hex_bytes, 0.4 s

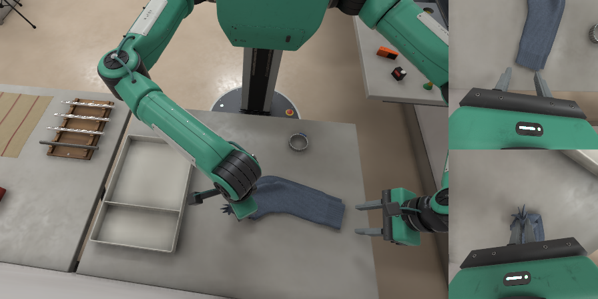R 12 637 175, 1 100 1, -45 0 89, 7. L 324 639 136, -40 90 13, 23 -4 97, 50. Base. Camera 1514, -3 88 47, 100 3 0

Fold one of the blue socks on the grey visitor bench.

6F68037B17E7A4E866EF57B183E8037909AB92B82E800800800
